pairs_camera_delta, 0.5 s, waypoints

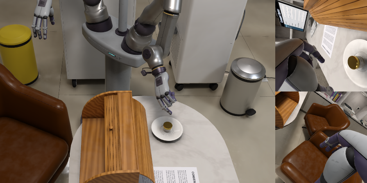R -432 -300 1636, -6 73 68, -20 66 -72, 106, tips 16 -12 136, 28 115 137, 5 116 138, -18 116 134. L 156 61 1525, 60 70 40, 22 -62 75, 34, tips 17 -12 137, 26 -90 138, 5 -36 98, -11 -31 88. Camera 1228, 6 -73 -68

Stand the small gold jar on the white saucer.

R: position x=+0 y=+0 z=+0 | L: position x=+9 y=-34 z=-12 rotation rx=+0.1 ry=-0.1 rz=-0.1 grip=+1 thumb thumb_x=+0 thumb_y=+0 thumb_z=+0 index index_x=+0 index_y=+1 index_z=+0 middle middle_x=+0 middle_y=+0 middle_z=+0 ring ring_x=+0 ring_y=+0 ring_z=+0
